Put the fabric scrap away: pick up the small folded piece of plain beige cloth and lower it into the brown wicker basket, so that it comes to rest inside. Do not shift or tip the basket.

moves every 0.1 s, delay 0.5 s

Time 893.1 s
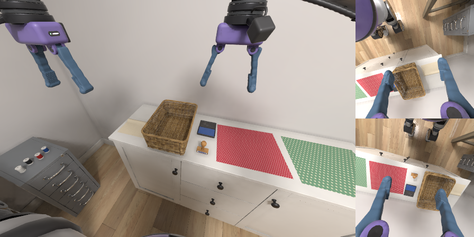C539 R529532322500600500405500532100e589503276 L430532320500600500405500532100e371495270

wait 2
L497500503500499499500
L494500506501497497500
L490501510501495495500e493510498
L486503514501493493500e491513497
L482504518501492492500e489517498
L478507522501491491500e488522499
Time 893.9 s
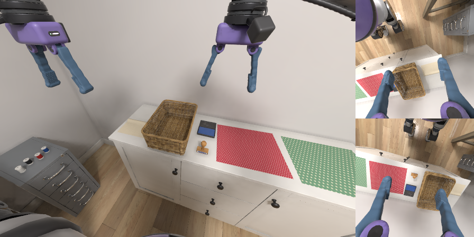C539 R529532322500600500405500532100e589503276 L430532320500600500405500532100e371495270

L475511524501489489500e487526499
L472515527501488489500e487530501
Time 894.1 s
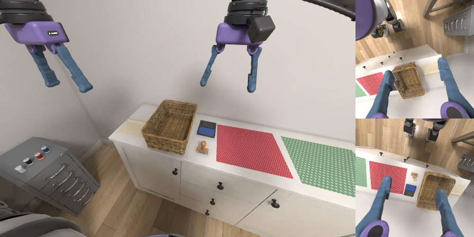C539 R529532322500600500405500532100e589503276 L428532322502600501405502530100e369496270

L471521529500488489500e488533504
L471529531499488488500e490537507
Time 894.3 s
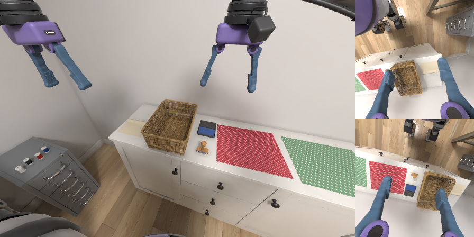C539 R529532322500600500405500532100e589503276 L426532325507600502403507525100e368499269

L474535532498488489500e493539510
L477542533497489490500e496540514
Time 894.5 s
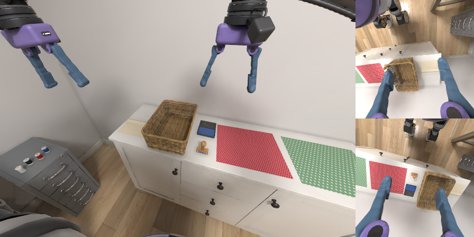C539 R529532322500600500405500532100e589503276 L421534329514599503403513518100e365504269

L483548533496490491500e499540518
L491554534495491493500e504539523
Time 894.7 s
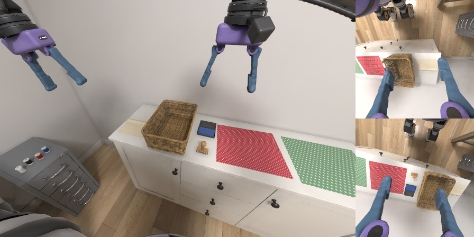C539 R529532322500600500405500532100e589503276 L415537335523597505403522510100e362511269

L498558534494493495500e509537527
L506560533493495497500e513534530
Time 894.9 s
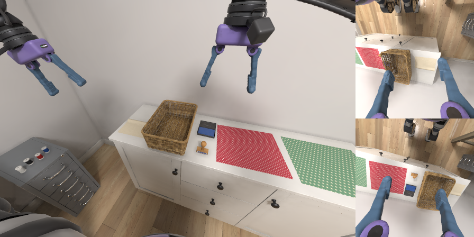C539 R529532322500600500405500532100e589504276 L408543342531595507405532501100e360519270

L513559531494497499500e517529532
L519555530495498502500e521524534
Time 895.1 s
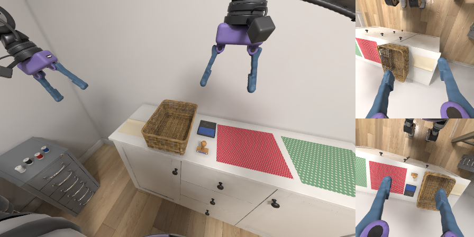C539 R529532322500600500405500532100e589503276 L403552349539592507408539492100e359528273

L523551529495500505500e524519533
L525546527496502507500e527513535
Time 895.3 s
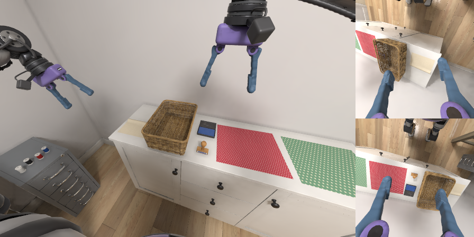C538 R529532322500600500405500532100e589503276 L401563357544590506412544484100e360536279

L526539526498503509500e529509533
L525531525499503511500e530503531
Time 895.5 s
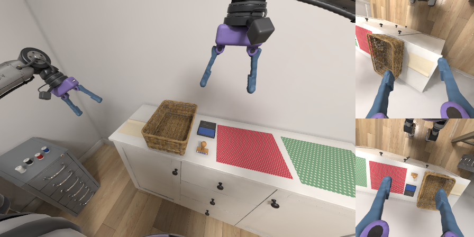C539 R529533322500600500405500532100e589504276 L402577364547588503414546478100e363545285

L522525524501504512500e530498529
L518518523502504512500e529495527
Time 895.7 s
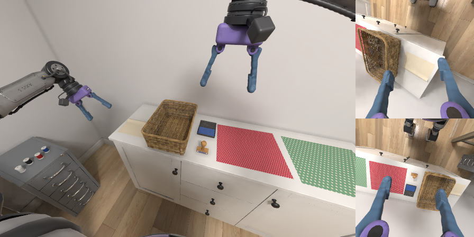C539 R529532322500600500405500532100e589503276 L406589370546589499414545475100e367550293

L515511522503504512500e527493523
L511505521504504513500e525492520
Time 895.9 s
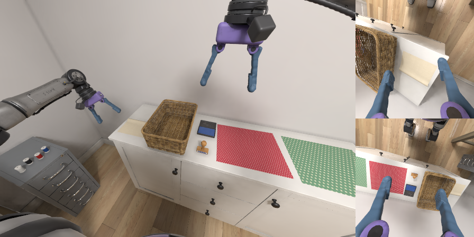C539 R529531322500600500405500532100e589503276 L412598376542591495412539475100e373553300

L508501520504503512500e523490517
L506498518504503510500e520490514
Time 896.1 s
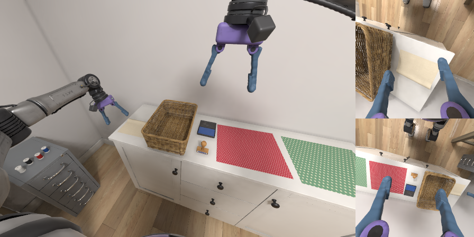C539 R529532322500600500405500532100e589503276 L417606382535594493408532477100e380554308

L504496515504503509500e517491512
L503495512503502508500e513492507
